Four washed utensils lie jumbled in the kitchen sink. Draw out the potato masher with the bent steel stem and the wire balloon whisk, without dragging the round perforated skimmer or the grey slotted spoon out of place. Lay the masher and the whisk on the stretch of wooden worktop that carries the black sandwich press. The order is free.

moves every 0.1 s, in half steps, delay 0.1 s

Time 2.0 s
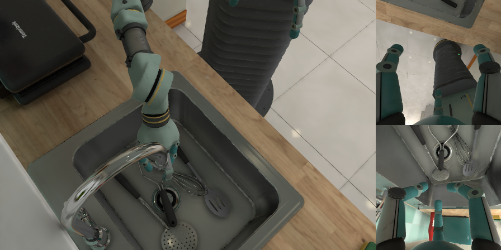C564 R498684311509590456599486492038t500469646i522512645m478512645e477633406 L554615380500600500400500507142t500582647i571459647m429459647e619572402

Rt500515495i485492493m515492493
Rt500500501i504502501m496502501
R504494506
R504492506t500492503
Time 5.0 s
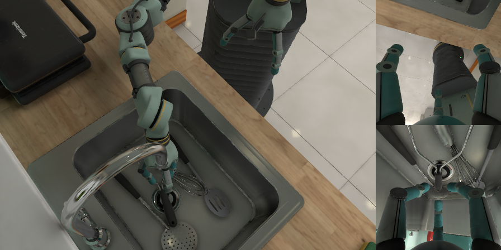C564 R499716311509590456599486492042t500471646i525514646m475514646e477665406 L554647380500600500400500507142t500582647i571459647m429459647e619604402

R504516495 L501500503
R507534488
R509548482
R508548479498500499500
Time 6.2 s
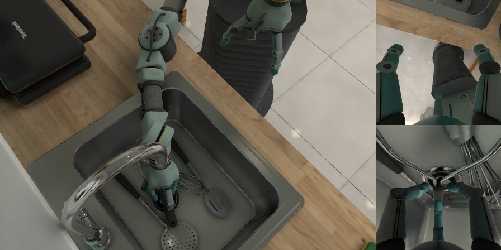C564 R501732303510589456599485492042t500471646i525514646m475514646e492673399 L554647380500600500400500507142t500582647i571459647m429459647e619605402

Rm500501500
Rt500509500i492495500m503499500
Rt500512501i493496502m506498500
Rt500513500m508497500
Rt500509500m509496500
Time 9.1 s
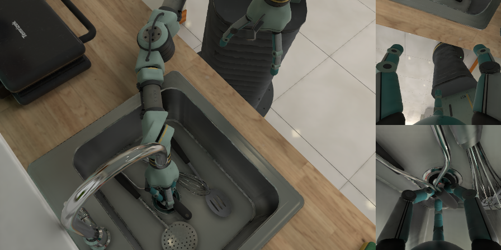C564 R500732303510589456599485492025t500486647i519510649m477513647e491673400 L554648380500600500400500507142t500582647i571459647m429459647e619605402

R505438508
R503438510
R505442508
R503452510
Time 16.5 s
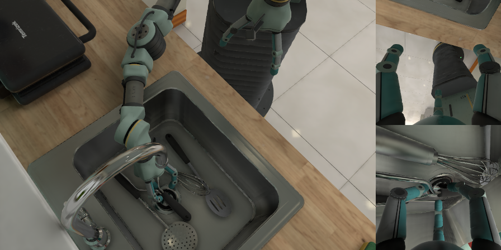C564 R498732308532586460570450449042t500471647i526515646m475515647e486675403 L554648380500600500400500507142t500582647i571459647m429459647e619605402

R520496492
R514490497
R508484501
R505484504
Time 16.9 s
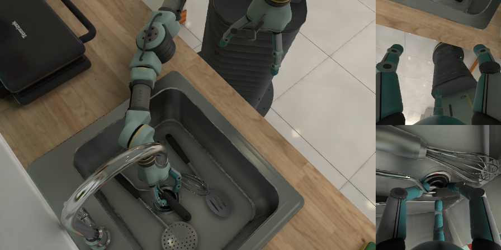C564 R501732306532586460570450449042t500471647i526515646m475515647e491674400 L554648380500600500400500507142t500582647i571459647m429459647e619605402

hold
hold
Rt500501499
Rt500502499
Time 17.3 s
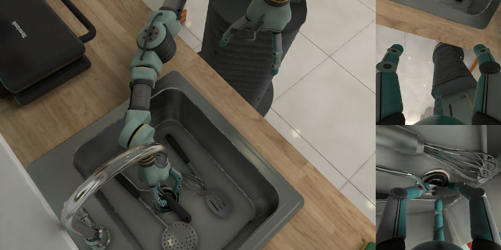C564 R501731306532586460570450449043t500470647i526515646m475515647e492673400 L554648380500600500400500507142t500582647i571459647m429459647e619605402

hold
hold
hold
Ri492495501m509494500
hold
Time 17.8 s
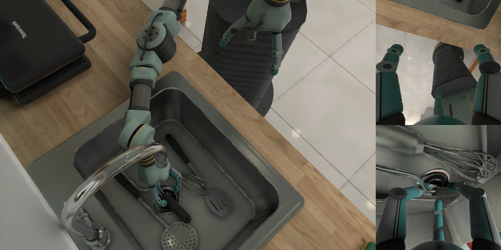C564 R501731306532586460570450449042t500471646i526515646m475515647e492673400 L554648380500600500400500507142t500582647i571459647m429459647e619605402

Ri492495501m509495500
Ri492496499
hold
hold
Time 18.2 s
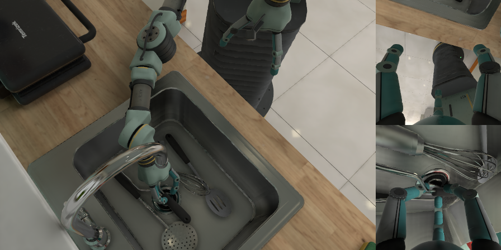C564 R501731306532586460570450449029t500471646i517510648m484509647e492673400 L554648380500600500400500507142t500582647i571459647m429459647e619605402

hold
hold
hold
hold
R505476510
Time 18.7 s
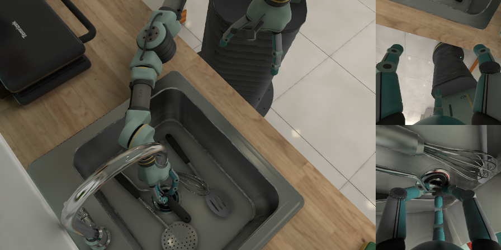C564 R501731306532586460570450449025t500471646i513508647m485509647e492673400 L554648380500600500400500507142t500582647i571459647m429459647e619605402

R506458513
R505444515
R506442513
R505444510
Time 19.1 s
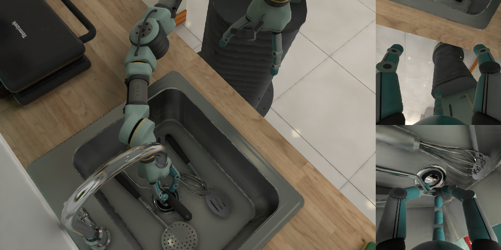C564 R501725307532586460570450449025t500471646i513508647m485509647e487671402 L554648380500600500400500507142t500582647i571459647m429459647e619605402

R505450510
R505468510
hold
hold
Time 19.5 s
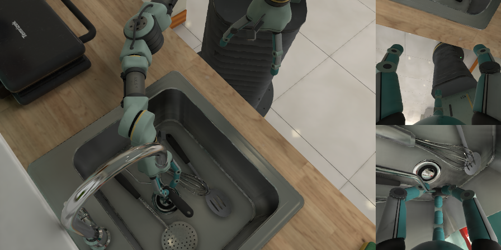C564 R501717308532586460570450449025t500471646i513508647m485509647e483668403 L554648380500600500400500507142t500582647i571459647m429459647e619605402

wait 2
R503494503 L503496503
R503488503e513494494 L503490503e496496499
R502474505e513480494 L503478503e496484499
R502458505e510464495 L503462503e496468499
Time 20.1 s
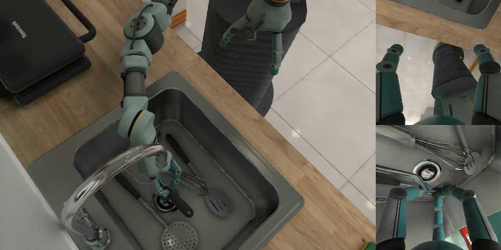C564 R501717308532586460570450449025t500471646i513508647m485509647e483667403 L554647380500600500400500507142t500582647i571459647m429459647e619604402

R502444505e510452495 L503448503e496456501
R502438505e511446493 L503438503e492450504
R502442505e511450493 L503442503e493452502
R502448505e511452493 L503448503e494456500
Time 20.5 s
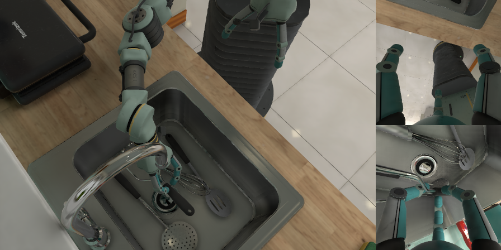C564 R501708308532586460570450449025t500471646i513508647m485509647e483660403 L554639380500600500400500507142t500582647i571459647m429459647e619596403

R502454505e513456494 L501456503e497460497
R504452506e510452495 L501454503e497458497
R504448506e510450495 L503450503e496454499
R502446505e510450495 L503450503e496454499
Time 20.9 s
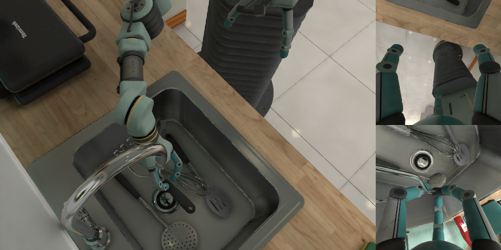C564 R501700308532586460570450449025t500471646i513508647m485509647e483651403 L554630380500600500400500507142t500582647i571459647m429459647e619588403

R502446505e513452494 L503448503e496456499
R502448505e513452494 L503450503e495458496
R504452506e513452494 L503452503e497458497
R504458506e513456494 L503462503e498462493
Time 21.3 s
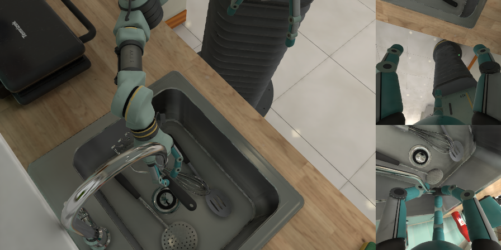C564 R501690308532586460570450449025t500471646i513508647m485509647e483642403 L554620380500600500400500507142t500582647i571459647m429459647e619578403

R502470505e513468494 L503474503e499472491
hold
hold
hold
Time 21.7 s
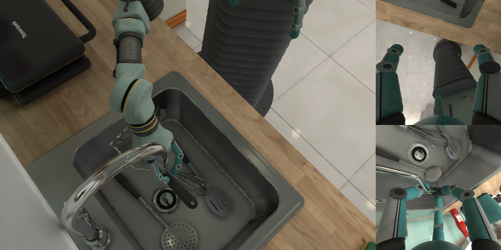C564 R501685308532586460570450449025t500471646i513508647m485509647e483636403 L554615380500600500400500507142t500582647i571459647m429459647e620572402

hold
hold
hold
R504494506
hold
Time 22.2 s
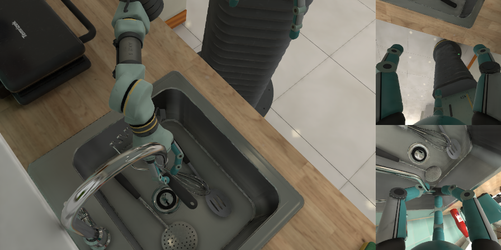C564 R501685308532586460570450449025t500471646i513508647m485509647e483636403 L554615380500600500400500507142t500582647i571459647m429459647e620572402

R505494517
R507494539
R508494565
R510494589497500501500
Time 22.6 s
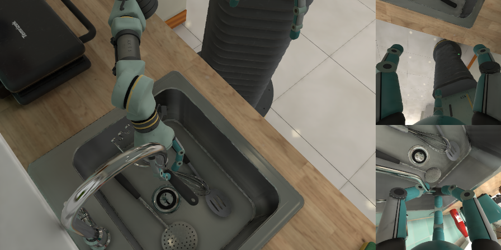C564 R502685311532586460570450449025t500471646i513508647m485509647e479637405 L554616379500600500400500507142t500582647i571459647m429459647e620572402

R511492604
R514492618498500499500
R516492625498500499500
R516492630498500499500
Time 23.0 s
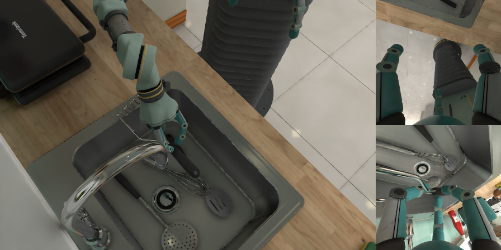C564 R504684331531585458570450450025t500471646i513508647m485509647e462641419 L554615380500600500400500507142t500582647i571459647m429459647e620572402

R516492630498500499500
R515492629
R510494629498500499500
R502494628
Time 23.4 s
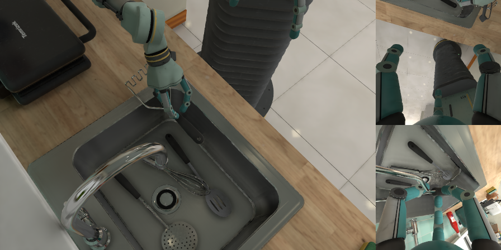C564 R507683354531584456570449450025t500471646i513508647m485509647e448643435 L554615380500600500400500507142t500582647i571459647m429459647e620572402

R491494629
R479492627498500499500
R469494625
R458496621497500501500
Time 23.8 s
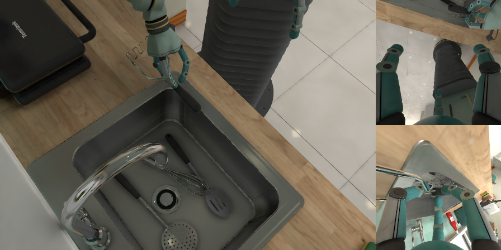C564 R504683378531584454569448451025t500471646i513508647m485509647e439640452 L554615380500600500400500507142t500582647i571459647m429459647e620572402

R447496615
R440496612
R435496608498500499500
R438498601e499410636
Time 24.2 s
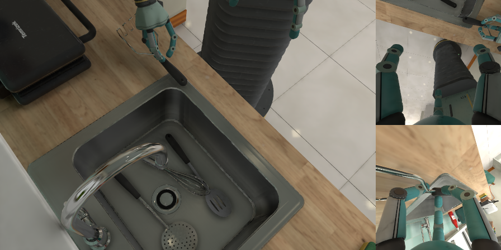C564 R494683399530583453570447451025t500471646i513508647m485509647e432630477 L554615380500600500400500507142t500582647i571459647m429459647e620573402

R442502589498500499500e513420616
R456510567
R469524550499500502500
R483530530
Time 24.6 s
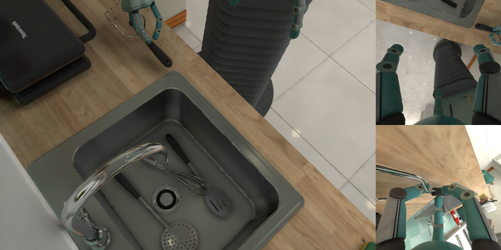C564 R484684414531582452569446452025t500471646i513508647m485509647e434614500 L554615380500600500400500507142t500582647i571459647m429459647e620573402

R489534519
R494524511
hold
Rm500499499
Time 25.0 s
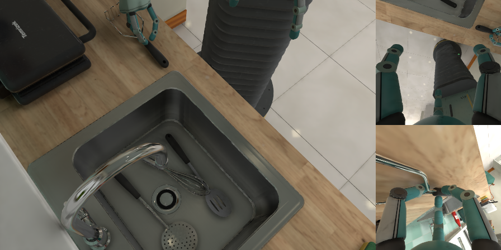C564 R481690417530582452570446452025t500471646i513508647m485509647e435612503 L554615380500600500400500507142t500582647i571459647m429459647e619573402

hold
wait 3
R503498499
hold
Rm500500501
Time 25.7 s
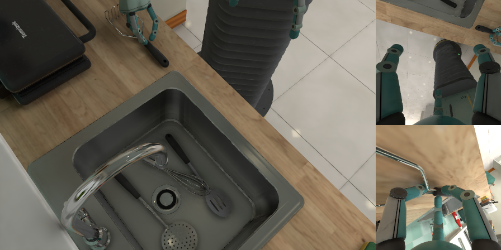C564 R481690417530582452570447452025t500471646i513508647m485508646e434612503 L554615380500600500400500507142t500582647i571459647m429459647e620573402

Rm500501501
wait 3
R503496503500502500500
R503496503506508500500t500498500i501501500m499500500
R501498503512516502500t500497500i503502500m497501500
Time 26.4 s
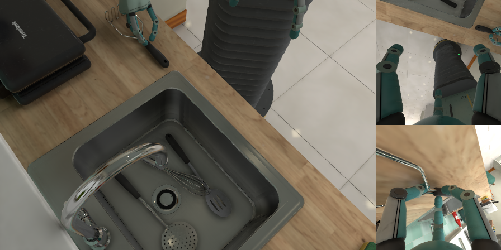C564 R481690417530583452569447452025t500471646i513508647m485509647e434612502 L554615380500600500400500507142t500582647i571459647m429459647e620573402

R501500503520516509500t500495500i504502500m496502500
R499502502525512518500t500496500i508504500m492504500
R499502504530508522500t500499500i510505500m491505499
R496502505530506524500t500501500
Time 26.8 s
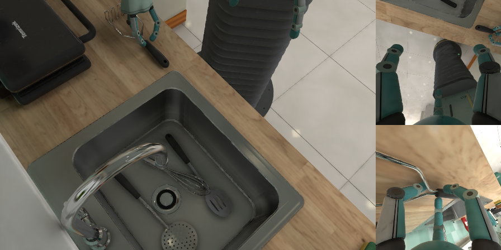C564 R480691418520590461568459439036t500467646i519511647m479512647e433615498 L554615380500600500400500507142t500582647i571459647m429459647e620573402

R493502508530504524500t500502501m497502500
R493498508530504524500t500504500
R495486507528504521500t500503500
R499472504525504518500
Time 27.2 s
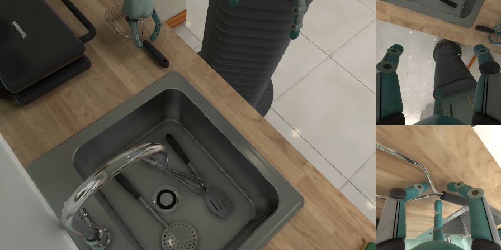C564 R479692419505598479570481431043t500470647i525514647m475515647e432623487 L554615380500600500400500507142t500582647i571459647m429459647e619573402

R499460502520504514500
R501454503517502511500
R501466503
hold
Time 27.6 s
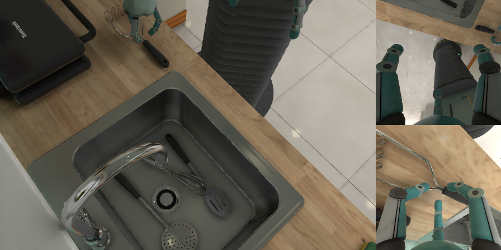C564 R478685420497600492570496428042t500471646i525514647m475515647e432629477 L554615380500600500400500507142t500582647i571459647m429459647e620573402

hold
hold
hold
R508490484502492501500t500496500i504502500m496502500
R512484462501480503500t500487500i511507500m489506500
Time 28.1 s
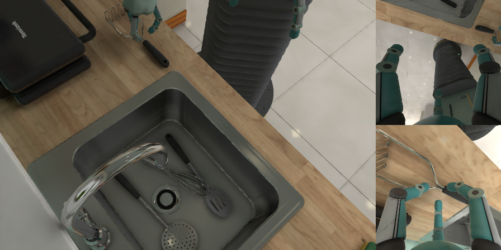C564 R478684420497600493570497428042t500471646i525514647m475515647e432629475 L554615380500600500400500507142t500582647i571459647m429459647e620573402

R516478438501468503500t500485500i513507500m487507500
R519478426501462504500i510506500
R519478418501458504500
R521482414499456504500t500499500
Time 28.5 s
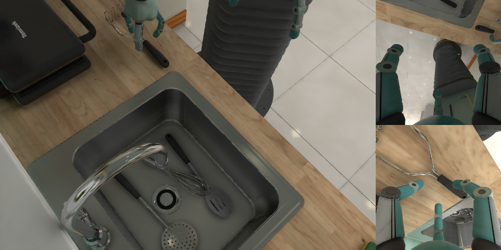C564 R480681410497600493581499441069t500457646i537521647m464521647e434633464 L554615380500600500400500507142t500582647i571459647m429459647e620573402

R521486414499456504500
R521490414501456504500
R517496413501456504500
R518500411499456504500
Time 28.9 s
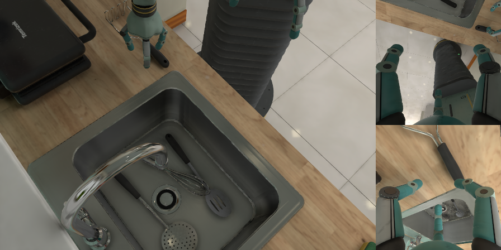C564 R483679393497600493594501466073t500456646i538522647m462522647e440635449 L554615380500600500400500507142t500582647i571459647m429459647e620573402

R516504410499456504500
R518504411498456506500
R517504413498456506500
R517504413499456504500
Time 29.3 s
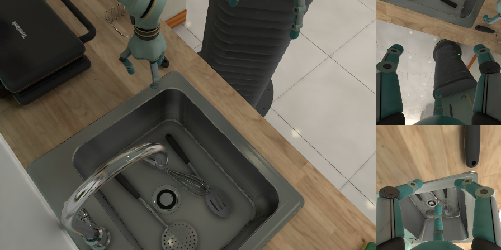C564 R486680376496600492600503494073t500456646i539522647m462522647e446634436 L554615380500600500400500507142t500582647i571459647m429459647e620572402

R517504413499456504500
R516506414499456504500
R515514418499456504500
R512520426499456504500
